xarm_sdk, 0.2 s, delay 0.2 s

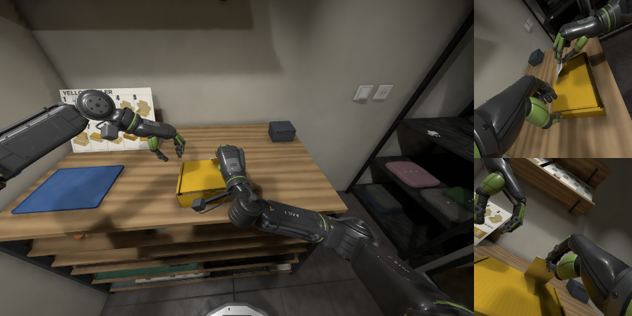R 516 55 163, 80 25 -55, 55 8 83, 0, tips 15 40 124, 24 51 125, 7 51 125, -10 43 56, -22 42 51. L 509 213 174, 4 -8 -100, -48 87 -9, 28, tips 15 -25 124, 21 -68 125, 4 -68 125, -13 -69 122, -28 -71 109. Base. Head 0 40. Camera 108 2 501, 77 0 -64, 0 -100 0
right.set_servo_cartesian([515.7, 55.2, 163.1, 123.5, -4.2, 105.0])
right.set_gripper_position(0)
right.move_thumb(14.8, 39.8, 123.8)
right.move_index(23.8, 50.6, 125.2)
right.move_middle(6.9, 50.9, 125.1)
right.move_ring(-10.1, 43.1, 55.8)
right.move_little(-22.0, 41.7, 50.8)
left.set_servo_cartesian([509.1, 213.0, 173.8, -174.9, 0.1, -151.3])
left.set_gripper_position(248)
left.move_thumb(15.2, -24.9, 124.0)
left.move_index(21.2, -67.9, 125.2)
left.move_middle(3.8, -67.9, 125.1)
left.move_ring(-12.7, -68.6, 121.9)
left.move_little(-27.8, -71.3, 109.2)
base.move(0.0, 0.0, 0.0)
head.move(-0.1, 39.9)

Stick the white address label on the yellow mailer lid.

right.set_servo_cartesian([504.0, 69.7, 163.2, 124.2, -4.3, 105.3])
right.move_thumb(16.0, 50.3, 120.1)
right.move_index(22.3, 45.3, 123.1)
right.move_middle(6.1, 45.6, 122.3)
right.move_ring(-10.3, 43.4, 55.7)
right.move_little(-21.2, 40.8, 51.5)
left.set_servo_cartesian([509.0, 212.9, 173.8, -174.9, 0.1, -151.3])
left.move_thumb(15.3, -24.8, 123.9)
left.move_index(21.2, -68.0, 125.2)
left.move_middle(3.8, -67.1, 125.1)
left.move_ring(-12.7, -68.5, 122.0)
left.move_little(-27.8, -71.1, 109.2)
base.move(0.1, 0.1, 0.0)
